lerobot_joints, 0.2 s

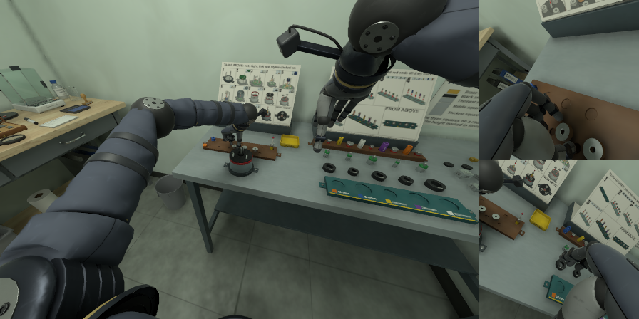R joints 119 18 -80 98 -97 96 -104, 495 7 270, 0 0 -100, 100 5 0, 96, tips 15 -12 123, 21 106 124, 4 106 125, -13 107 122, -28 104 102. L joints 105 28 -121 63 75 -79 99, 698 325 27, 0 0 -100, -46 -89 0, 20, tips 15 -23 125, 16 -71 126, 6 -44 67, -10 -42 59, -22 -41 53. Torso joints 607. Camera 128 36 450, 71 33 -62, 42 -91 0
{"right_j1.pos": 118.7, "right_j2.pos": 18.2, "right_j3.pos": -80.5, "right_j4.pos": 97.5, "right_j5.pos": -96.7, "right_j6.pos": 96.4, "right_j7.pos": -104.0, "right_grip.pos": 100, "right_thumb_x.pos": 14.9, "right_thumb_y.pos": -12.0, "right_thumb_z.pos": 123.1, "right_index_x.pos": 21.1, "right_index_y.pos": 105.6, "right_index_z.pos": 124.2, "right_middle_x.pos": 3.9, "right_middle_y.pos": 106.3, "right_middle_z.pos": 125.3, "right_ring_x.pos": -12.6, "right_ring_y.pos": 106.7, "right_ring_z.pos": 121.6, "right_little_x.pos": -28.2, "right_little_y.pos": 104.4, "right_little_z.pos": 102.2, "left_j1.pos": 104.6, "left_j2.pos": 28.0, "left_j3.pos": -121.0, "left_j4.pos": 62.8, "left_j5.pos": 75.1, "left_j6.pos": -79.1, "left_j7.pos": 99.4, "left_grip.pos": 20, "left_thumb_x.pos": 15.5, "left_thumb_y.pos": -22.8, "left_thumb_z.pos": 124.8, "left_index_x.pos": 15.6, "left_index_y.pos": -71.0, "left_index_z.pos": 125.8, "left_middle_x.pos": 6.4, "left_middle_y.pos": -43.6, "left_middle_z.pos": 67.5, "left_ring_x.pos": -9.9, "left_ring_y.pos": -41.7, "left_ring_z.pos": 58.9, "left_little_x.pos": -22.1, "left_little_y.pos": -40.8, "left_little_z.pos": 53.3, "t1.pos": 606.5}

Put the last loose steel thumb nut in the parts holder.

{"right_j1.pos": 118.7, "right_j2.pos": 18.2, "right_j3.pos": -80.5, "right_j4.pos": 97.5, "right_j5.pos": -96.7, "right_j6.pos": 96.4, "right_j7.pos": -104.0, "right_grip.pos": 100, "right_thumb_x.pos": 14.9, "right_thumb_y.pos": -12.0, "right_thumb_z.pos": 123.1, "right_index_x.pos": 21.1, "right_index_y.pos": 105.6, "right_index_z.pos": 124.3, "right_middle_x.pos": 3.9, "right_middle_y.pos": 106.3, "right_middle_z.pos": 125.3, "right_ring_x.pos": -12.6, "right_ring_y.pos": 106.7, "right_ring_z.pos": 121.6, "right_little_x.pos": -28.2, "right_little_y.pos": 104.3, "right_little_z.pos": 102.2, "left_j1.pos": 104.6, "left_j2.pos": 28.0, "left_j3.pos": -120.9, "left_j4.pos": 62.7, "left_j5.pos": 75.2, "left_j6.pos": -79.2, "left_j7.pos": 99.3, "left_grip.pos": 20, "left_thumb_x.pos": 15.5, "left_thumb_y.pos": -23.5, "left_thumb_z.pos": 124.8, "left_index_x.pos": 14.6, "left_index_y.pos": -71.7, "left_index_z.pos": 125.2, "left_middle_x.pos": 6.4, "left_middle_y.pos": -43.7, "left_middle_z.pos": 72.9, "left_ring_x.pos": -9.9, "left_ring_y.pos": -41.0, "left_ring_z.pos": 63.1, "left_little_x.pos": -21.1, "left_little_y.pos": -39.7, "left_little_z.pos": 56.5, "t1.pos": 606.6}
